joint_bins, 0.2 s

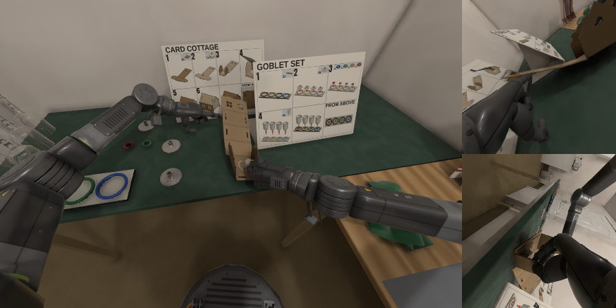R joints 75 58 -89 132 8 -24 -14, 471 -61 59, 90 23 -37, -26 97 -1, 0, tips 15 37 124, 23 49 124, 6 49 122, -10 43 56, -22 42 51. L joints 80 38 -64 67 111 -59 -54, 643 150 49, 11 -26 -96, -35 89 -28, 60, tips 16 -18 107, 25 -141 100, 6 -43 74, -10 -40 66, -22 -39 60. Torso joints 177. Base. Head 3 40. Camera 163 4 473, 64 4 -77, 5 -100 -1

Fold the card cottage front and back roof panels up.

128 128 128 128 128 128 128 0 128 128 128 129 130 130 128 128 128 128 128 128 128 128 128 130 130 130 132 130 122 128 160 128 128 128 129 128 128 128 128 128 128 128 128 128 128 128 128 128 128 128 128 128
